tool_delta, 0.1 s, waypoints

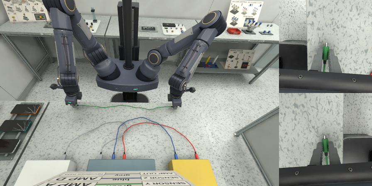R -365 658 431, -21 98 -1, -7 0 100, 13. L 255 659 438, 20 98 0, -4 0 -100, 13. Base. Camera 1490, 4 77 63, 100 -5 0

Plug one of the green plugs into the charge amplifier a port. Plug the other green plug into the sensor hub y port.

R449456436508500467487 L511549450493500533487 B500500500
